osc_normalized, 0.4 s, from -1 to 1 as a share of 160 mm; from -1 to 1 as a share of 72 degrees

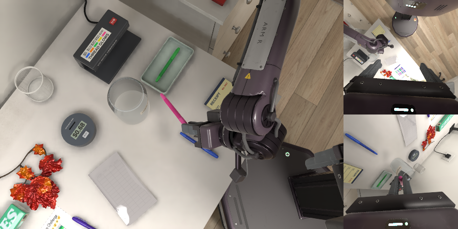R 386 -264 991, 56 -37 -75, 83 16 54, 11. L 302 -61 1414, 0 0 -100, 0 100 0, 110. Camera 459 -120 1774, -5 -23 -97, -98 21 0

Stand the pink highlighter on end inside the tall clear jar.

[0.267, -0.302, 0.197, 0.324, -0.127, -0.296, 1.00, 0.002, -0.001, 0.000, 0.000, 0.000, 0.000, -1.00]
